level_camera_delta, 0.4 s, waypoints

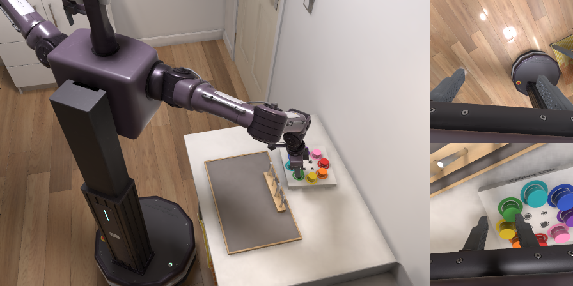R 342 1213 873, 22 97 -2, 10 0 99, 41. L -553 959 1447, 0 100 0, 92 0 -38, 110. Base. Camera 1302, 1 77 64, 100 -2 0

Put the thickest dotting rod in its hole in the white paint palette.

R420458418499466525487 L499500499500500500500 B500500500
